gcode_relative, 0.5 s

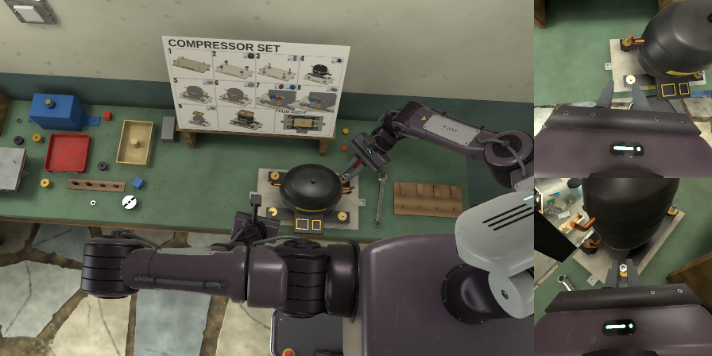R 434 71 75, -48 56 -67, 75 66 1, 12. L 292 305 130, 56 -10 -82, -17 -98 0, 32. Base. Camera -15 275 1339, 32 2 -95, 5 -100 0

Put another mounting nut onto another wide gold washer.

T1 G91 G1 X0.6 Y0.1 Z-4.8 A0.0 B0.0 C0.0 S9.5
